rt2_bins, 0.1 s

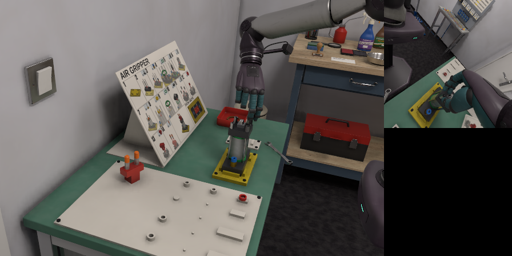R 470 -63 165, 1 0 -100, -30 95 0, 14, tips 15 33 124, 24 61 126, 7 61 125, -10 40 66, -22 39 60. Base. Camera 344 881 588, 27 -85 -46, -94 -33 6

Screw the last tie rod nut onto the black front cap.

0 128 128 125 128 128 146 218 128 128 128 128 128 128 128 128 128 128 128 128 128 128 128 128 128 128
